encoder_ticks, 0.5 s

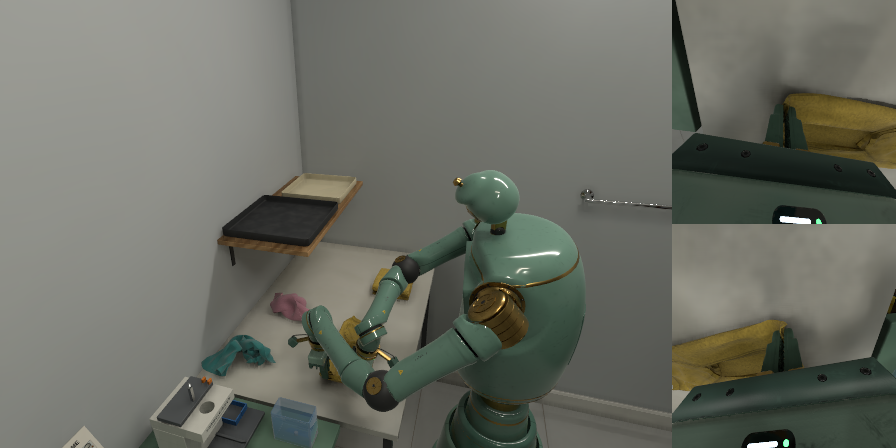R joints 72 -17 -92 67 -159 108 -129, 412 146 32, 14 -7 -99, 1 100 -7, 4. L joints 58 24 -55 81 97 -120 -96, 525 157 35, -6 -6 -100, -1 -100 6, 5. Torso joints 305. Base. Camera 170 1057 1010, 29 -85 -43, -95 -30 -3
2868,1853,999,2806,244,3278,582,4,2710,2321,1423,2965,3151,683,951,5,305,0,0,2048

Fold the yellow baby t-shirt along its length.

2924,1893,973,2900,289,3261,651,0,2732,2327,1411,3008,3171,656,1009,6,306,0,0,2048
